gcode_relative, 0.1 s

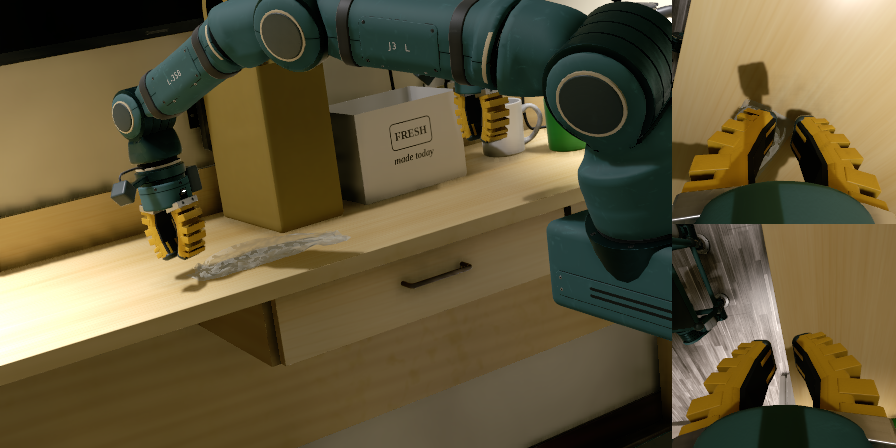R 560 -30 122, 0 0 -100, 100 0 0, 18. L 668 428 45, -9 -4 -99, 92 38 -10, 16. Camera -754 952 444, 85 -46 -26, -50 -85 -14

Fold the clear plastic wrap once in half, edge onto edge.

T1 G91 G1 X0.0 Y0.0 Z0.0 A0.0 B0.0 C0.0 S16.0
T2 G91 G1 X-3.3 Y-9.1 Z1.1 A0.5 B-1.0 C2.5 S11.7
